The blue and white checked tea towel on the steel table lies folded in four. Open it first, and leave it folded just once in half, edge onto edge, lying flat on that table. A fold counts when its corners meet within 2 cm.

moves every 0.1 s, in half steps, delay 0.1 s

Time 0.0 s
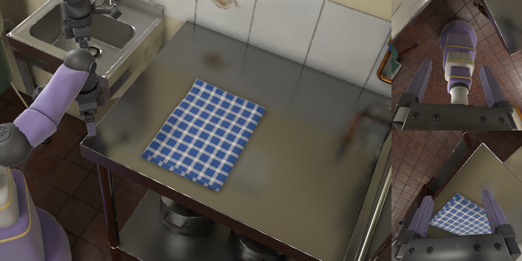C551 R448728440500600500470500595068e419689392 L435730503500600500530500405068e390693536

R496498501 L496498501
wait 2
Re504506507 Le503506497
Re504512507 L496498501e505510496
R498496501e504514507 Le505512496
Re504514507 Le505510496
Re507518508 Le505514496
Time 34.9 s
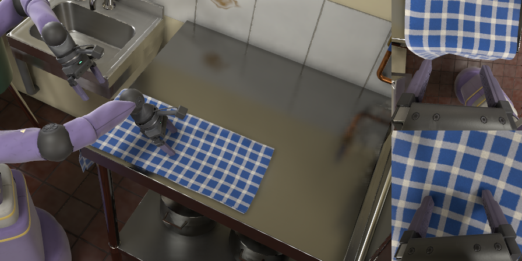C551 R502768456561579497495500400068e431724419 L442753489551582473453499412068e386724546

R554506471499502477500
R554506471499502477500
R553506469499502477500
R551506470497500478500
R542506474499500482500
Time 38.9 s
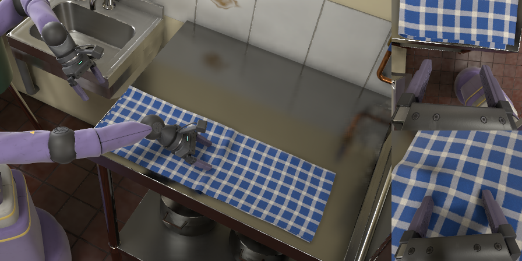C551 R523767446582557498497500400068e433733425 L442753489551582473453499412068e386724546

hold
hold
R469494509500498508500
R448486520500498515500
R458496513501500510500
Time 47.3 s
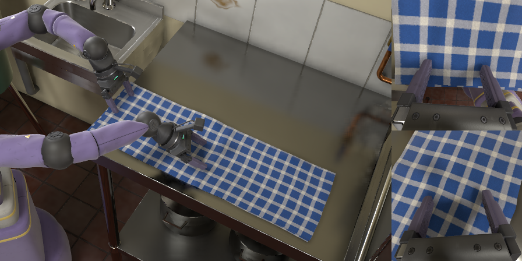C551 R519762444578562500500500400068e432727417 L462768491537590478451500413068e398729534

R491504497501512497500 L496490501
R487508493499524498500 L496474501
R487508491500528500500 L494460502501500502500
R486510490500528500500 L489452504503500503500
R488514495500518500500 L478442505503498503500
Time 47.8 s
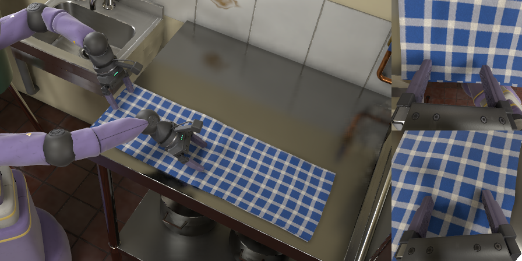C551 R518765442578562487483500402068e432727421 L461761492536591479451499413068e398725533

R491516499500506500484 L469434508501498504500
R493510498 L456436514501498504500
R493504498500500500471 L447442518504498505500
R494502500 L439450521504498505500
L435458520502498506500
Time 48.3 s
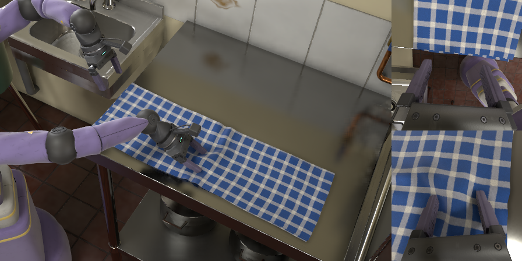C551 R518767442577562482477500403040e432729422 L451745495533593482452500412068e392717538

R494502500500498500497 L443470520502498506500
R494502500500498500490 L455480516
R497502497500500500500 L473490508
R501502496500500500509 L490496501501500502500
R505502494499500498500
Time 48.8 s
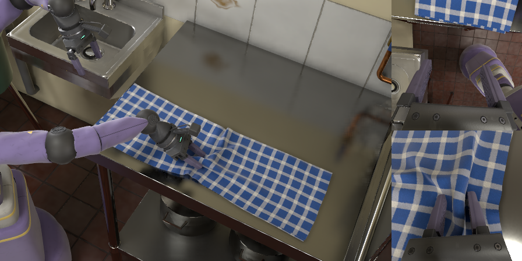C551 R518767442577561482478500403029e433729423 L439739499531594484453500412068e386715542

R506502492
R506502492499500498500
R506502492499500496500
R507502489
R505502490499500498500
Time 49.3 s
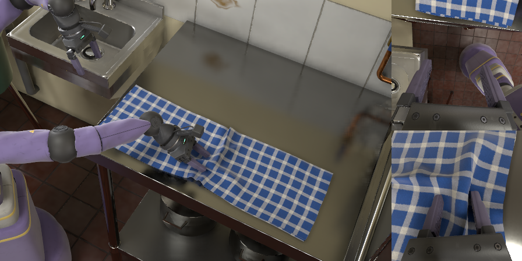C551 R521767440579559482477500403039e433732426 L439739499530594484453500412068e387715542

R502502493
R500502494499500498500
hold
hold
R493502498
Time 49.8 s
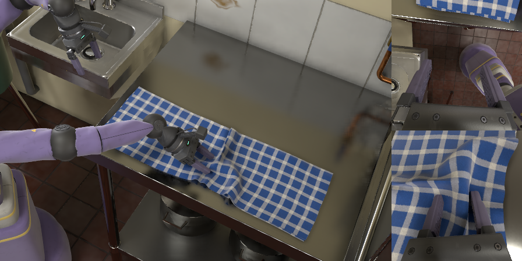C551 R523767439579558481477500403039e433733428 L439739499530594484453500412068e387715542

hold
hold
R491502490500498500515 L515510487
R489504485500498500529 L534520473497500499500
R490504480500500500500 L550530457497500497500
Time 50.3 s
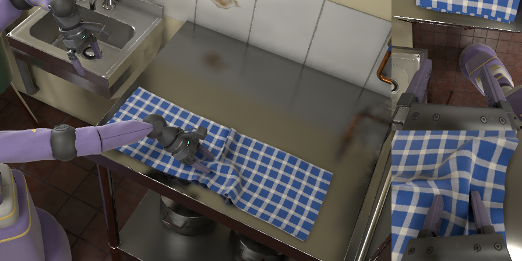C551 R523767439580557482478500402039e433733425 L442740497530594483453499412068e390716539

R488504481 L559540453498500494500
R490504488 L562548451498500492500
L561552454498500492500
R492504496 L554556458498500494500
R492500496 L549560462498500494500
